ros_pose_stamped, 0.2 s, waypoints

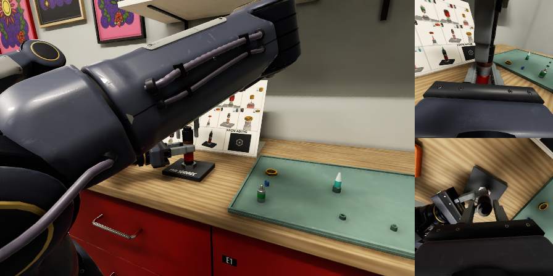R 542 -98 124, 0 0 -100, 54 -84 0, 42. L 543 -99 82, 73 -68 0, -68 -73 0, 29. Base. Camera 16 -403 288, 87 40 -29, 41 -91 -3
right_pose: {position: {x: 0.5416, y: -0.0978, z: 0.1239}, orientation: {x: -0.959, y: -0.282, z: -0.002, w: 0.001}}
right_gripper: {position: 0.0423}
left_pose: {position: {x: 0.5432, y: -0.0994, z: 0.0822}, orientation: {x: 0.659, y: -0.261, z: 0.656, w: 0.259}}
left_gripper: {position: 0.0289}
base: {forward: 0.0000, left: 0.0000, turn_left: 0.000}

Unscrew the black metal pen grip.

right_pose: {position: {x: 0.5418, y: -0.0992, z: 0.1216}, orientation: {x: -0.973, y: -0.233, z: -0.001, w: 0.002}}
left_pose: {position: {x: 0.5432, y: -0.0989, z: 0.0828}, orientation: {x: 0.659, y: -0.261, z: 0.657, w: 0.257}}
left_gripper: {position: 0.0004}
base: {forward: 0.0000, left: 0.0002, turn_left: 0.000}
